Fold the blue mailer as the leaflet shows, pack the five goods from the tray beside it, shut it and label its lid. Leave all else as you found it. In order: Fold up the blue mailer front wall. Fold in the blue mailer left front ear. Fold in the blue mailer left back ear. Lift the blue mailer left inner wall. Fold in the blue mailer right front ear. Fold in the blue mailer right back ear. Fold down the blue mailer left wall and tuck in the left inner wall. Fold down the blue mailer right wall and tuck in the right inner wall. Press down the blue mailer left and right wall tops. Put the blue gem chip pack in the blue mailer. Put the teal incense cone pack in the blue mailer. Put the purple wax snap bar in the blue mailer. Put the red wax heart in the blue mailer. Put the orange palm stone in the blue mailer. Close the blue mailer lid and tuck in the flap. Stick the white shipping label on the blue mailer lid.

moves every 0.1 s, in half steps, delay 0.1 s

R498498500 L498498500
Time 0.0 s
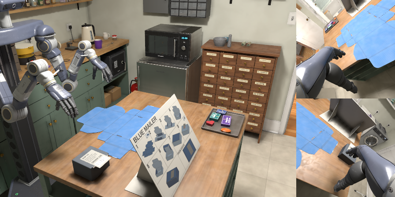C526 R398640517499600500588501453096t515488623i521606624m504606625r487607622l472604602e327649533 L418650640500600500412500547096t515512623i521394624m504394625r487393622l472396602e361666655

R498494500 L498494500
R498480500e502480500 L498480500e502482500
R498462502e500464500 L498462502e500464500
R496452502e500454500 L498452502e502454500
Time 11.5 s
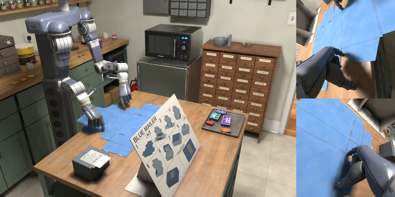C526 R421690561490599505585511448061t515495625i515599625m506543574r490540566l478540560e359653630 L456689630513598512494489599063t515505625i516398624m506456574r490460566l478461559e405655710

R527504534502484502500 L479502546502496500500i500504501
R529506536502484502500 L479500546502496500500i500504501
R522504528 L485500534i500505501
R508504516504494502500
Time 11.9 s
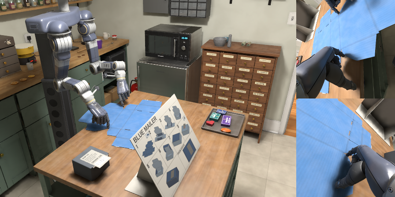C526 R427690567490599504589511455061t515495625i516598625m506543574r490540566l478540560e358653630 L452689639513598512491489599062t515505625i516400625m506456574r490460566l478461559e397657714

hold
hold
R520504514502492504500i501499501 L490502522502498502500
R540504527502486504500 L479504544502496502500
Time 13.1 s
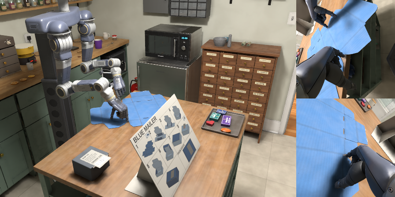C526 R457689581489599501598511481058t515495625i515593627m506543574r490540566l478540560e371657611 L445689654511599513483489598062t515505625i515399625m506456574r490460566l478461559e380657719

R582506525502486502500i501508496 L510502496502496500500i501506501
R580506521502486502500i501510495 L516502490502496500500i501504500
R582508521500486502500i501511495 L520504486504496500500i500500499
R584508525500486502500i501510496 L524504484502496500500i499497498
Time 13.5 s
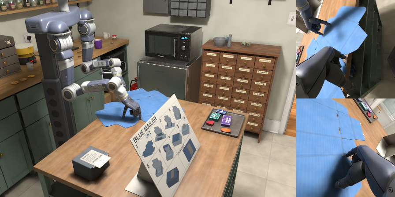C526 R472690585488599501599512490060t515495625i515596625m506543574r490540566l478540560e382657604 L446689653511598513480489597058t515505625i516408627m506456574r490460566l478461559e382657718

R582504525500488502500e567480461 L526506482502496500500i499494497
R578502525502488502500i501504500 L528506480502494500500i499490495
R570502523502490500500i501501501 L530506481i499488494
R564502523500490500500i501499502 L532506481502496500500i499487495
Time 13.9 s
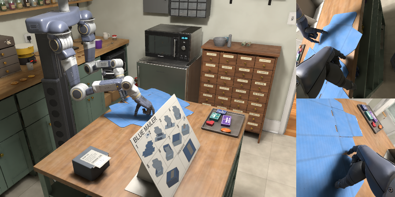C526 R490690590488599500599512499064t515495625i515605622m506543574r490540566l478540560e396652596 L451689649511598514477489597058t515505625i516408626m506456574r490460566l478461559e389657717

R556500523500492502500i501497502 L528504482i499490498
R550500525500492502500i501497502 L526502484502498500500
R550502527500492500500 L524500486502498500500
R550502527500492500500i501498501 L526500484500496500500i500501501
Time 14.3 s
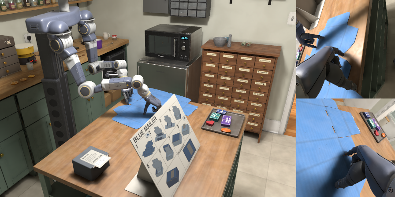C526 R505690595488599499599512506062t515495625i515601625m506543574r490540566l478540560e410646594 L459690645510598515475488596065t515505625i514395622m506456574r490460566l478461559e398657714

R550502527500492502500 L526498484i500502502
R546502525500494502500i501499500 L524498486500498500500i501504502
R526502518500496502500 L516498492i501505502
R506502508
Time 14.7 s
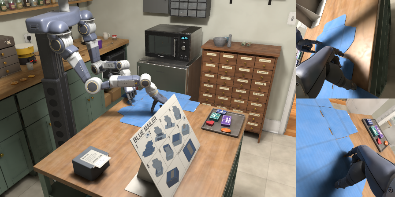C526 R515690599488599498599512510060t515495625i515597626m506543574r490540566l478540560e419640594 L464689642510598515473488596063t515505625i515397624m506456574r490460566l478461559e403656712

Li500504502
Ri500503500 Li500504502
Li500505501
hold
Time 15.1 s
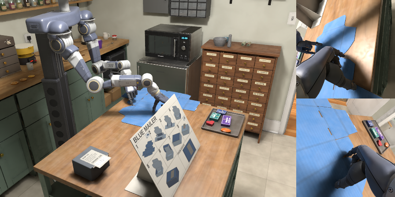C526 R515690600488599498599512511060t515495625i515597626m506543574r490540566l478540560e419640594 L464689642510598515473488596062t515505625i515400625m506456574r490460566l478461559e403656712

R498502502 L498502502
Ri501502499
hold
hold
